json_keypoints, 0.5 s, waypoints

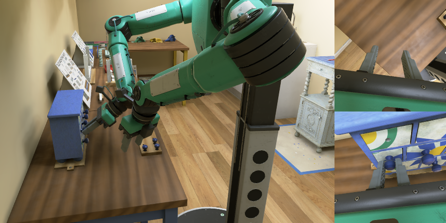R 575 70 127, 80 10 -59, 13 -99 0, 20. L 390 297 185, 29 -31 -90, -74 -68 0, 46. Base. Camera 343 1092 625, -7 -92 -39, -100 7 1
{"right": {"points": [478.2, 57.3, 197.7, 571.9, 89.7, 127.3, 577.2, 49.8, 127.5]}, "left": {"points": [354.9, 334.6, 293.9, 365.2, 274.6, 185.3, 413.9, 319.4, 185.3]}, "base": [0.0, 0.0, 0.000]}

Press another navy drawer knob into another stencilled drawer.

{"right": {"points": [474.7, 56.3, 197.0, 569.5, 84.0, 127.1, 573.5, 53.9, 127.2]}, "left": {"points": [355.7, 334.7, 293.5, 366.0, 274.9, 184.9, 414.7, 319.6, 184.9]}, "base": [0.1, 0.0, 0.000]}
